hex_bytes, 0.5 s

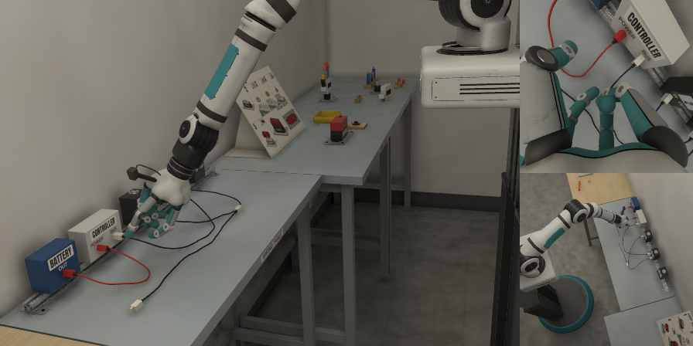R -296 520 1165, -56 83 -4, 34 27 90, 61, tips 0 -74 147, -12 4 125, 12 17 147, 13 -17 93, -20 -6 146. Base. Camera 610, -2 33 94, 100 7 0

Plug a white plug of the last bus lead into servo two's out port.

6D463B82A9976A068B9D8800800800800800800800800800800800800800800800800800800
